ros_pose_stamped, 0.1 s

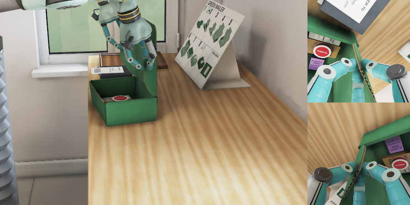R 610 -135 966, 32 13 -94, -53 85 -6, 0, tips 0 -10 147, 6 3 146, -5 5 146. L 607 133 964, 32 -13 -94, 52 85 5, 0, tips 0 12 147, 7 -2 146, -3 -4 146. Base. Camera 237 -1470 1355, 27 90 -34, 96 -29 0
right_pose: {position: {x: 0.6104, y: -0.1355, z: 0.9655}, orientation: {x: -0.276, y: 0.945, z: 0.020, w: 0.175}}
right_gripper: {position: 0.0000}
right_thumb: {thumb_x: 0.0000, thumb_y: -0.0103, thumb_z: 0.1472}
right_index: {index_x: 0.0062, index_y: 0.0030, index_z: 0.1458}
right_middle: {middle_x: -0.0048, middle_y: 0.0045, middle_z: 0.1456}
left_pose: {position: {x: 0.6070, y: 0.1326, z: 0.9643}, orientation: {x: 0.270, y: 0.947, z: -0.021, w: 0.173}}
left_gripper: {position: 0.0001}
left_thumb: {thumb_x: 0.0000, thumb_y: 0.0116, thumb_z: 0.1468}
left_index: {index_x: 0.0073, index_y: -0.0015, index_z: 0.1461}
left_middle: {middle_x: -0.0035, middle_y: -0.0036, middle_z: 0.1456}
base: {forward: 0.0000, left: 0.0000, turn_left: 0.000}

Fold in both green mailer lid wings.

right_pose: {position: {x: 0.6073, y: -0.1282, z: 0.9642}, orientation: {x: -0.229, y: 0.957, z: 0.020, w: 0.178}}
right_thumb: {thumb_x: 0.0000, thumb_y: 0.0025, thumb_z: 0.1407}
right_index: {index_x: -0.0070, index_y: -0.0039, index_z: 0.1373}
right_middle: {middle_x: 0.0068, middle_y: -0.0037, middle_z: 0.1374}
left_pose: {position: {x: 0.6047, y: 0.1241, z: 0.9629}, orientation: {x: 0.223, y: 0.959, z: -0.021, w: 0.175}}
left_gripper: {position: 0.0000}
left_thumb: {thumb_x: 0.0000, thumb_y: -0.0003, thumb_z: 0.1402}
left_index: {index_x: -0.0071, index_y: 0.0037, index_z: 0.1374}
left_middle: {middle_x: 0.0086, middle_y: 0.0047, middle_z: 0.1366}
base: {forward: 0.0000, left: -0.0001, turn_left: 0.001}
